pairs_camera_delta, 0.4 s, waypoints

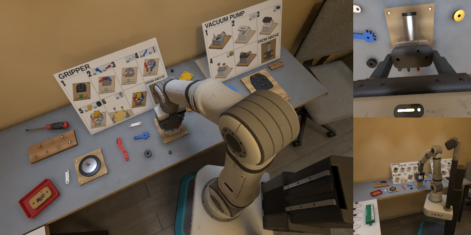R -21 17 849, 3 47 88, 91 -39 18, 81. Base. Camera 1651, -3 -47 -88

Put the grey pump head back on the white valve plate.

position x=+0 y=+5 z=+8 grip=-9 | base forward=+0 left=+0 turn_left=+0.0
